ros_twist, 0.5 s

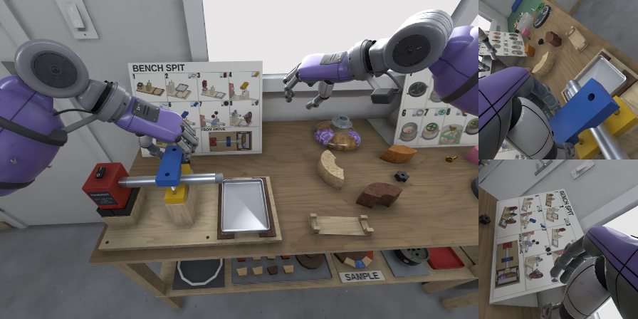R 516 -329 252, 42 -9 -91, 71 65 26, 35, tips 15 22 124, 24 72 126, 6 72 125, -10 41 66. L 502 -10 195, 26 -8 -96, 34 94 1, 35, tips 16 -23 124, 21 -73 126, 4 -74 125, -12 -73 122. Base. Head -22 45. Camera 163 -30 493, 65 -26 -71, -37 -93 0

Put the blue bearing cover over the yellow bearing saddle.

right_twist: {linear: {x: 0.000, y: 0.000, z: 0.000}, angular: {x: 0.00, y: 0.00, z: 0.00}}
right_gripper: {position: 0.034}
right_thumb: {thumb_x: 0.000, thumb_y: 0.000, thumb_z: 0.000}
right_index: {index_x: 0.000, index_y: 0.000, index_z: 0.000}
right_middle: {middle_x: 0.000, middle_y: 0.000, middle_z: 0.000}
right_ring: {ring_x: 0.000, ring_y: 0.000, ring_z: 0.000}
left_twist: {linear: {x: 0.000, y: 0.000, z: -0.025}, angular: {x: -0.02, y: -0.01, z: 0.01}}
left_gripper: {position: 0.020}
left_thumb: {thumb_x: 0.000, thumb_y: 0.000, thumb_z: 0.000}
left_index: {index_x: 0.000, index_y: 0.000, index_z: 0.000}
left_middle: {middle_x: 0.000, middle_y: 0.000, middle_z: 0.000}
left_ring: {ring_x: 0.000, ring_y: 0.000, ring_z: 0.000}
cmd_vel: {linear: {x: 0.000, y: 0.000}, angular: {z: 0.000}}
head: {pan: 0.00, tilt: 0.00}
